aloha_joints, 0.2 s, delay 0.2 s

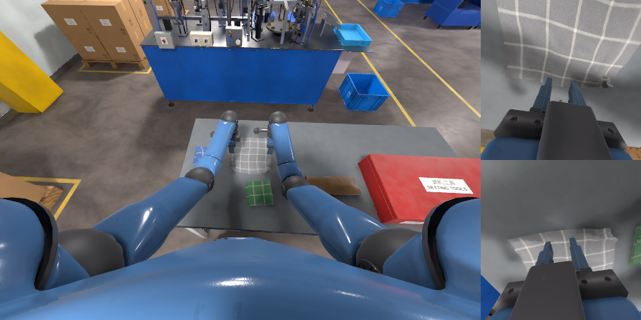R joints -5 33 67 0 -101 98, 627 -165 850, 0 1 -100, -100 4 0, 35. L joints -17 39 56 0 -95 -75, 635 46 849, 0 0 -100, -100 4 0, 35. Torso joints 671. Base. Head 0 58. Camera 100 0 1582, 53 0 -85, 0 -100 0
[-0.296, 0.688, 0.981, 0.000, -1.664, -1.313, 0.38, -0.090, 0.579, 1.178, 0.006, -1.755, 1.702, 0.37, 0.671, 0.000, 0.000, 0.000, -0.001, 1.013]

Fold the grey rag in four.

[-0.295, 0.685, 0.981, 0.001, -1.659, -1.313, 0.38, -0.091, 0.579, 1.172, 0.006, -1.748, 1.699, 0.37, 0.671, 0.000, 0.000, 0.000, 0.000, 1.013]
